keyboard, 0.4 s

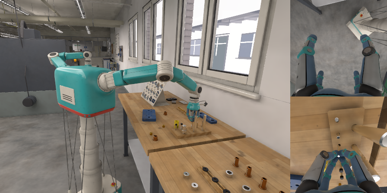R 326 445 1059, 0 100 -1, -56 -1 -83, 2, tips 0 -8 123, 8 0 123, 0 8 124, -8 0 123. L -546 251 1635, 0 100 0, 77 0 -64, 126, tips 0 73 123, 73 0 123, 0 -73 123, -73 0 123. Base. Camera 529, 0 26 97, 100 -1 0

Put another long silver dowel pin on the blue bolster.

R> a58 r19 w57 q1 x2
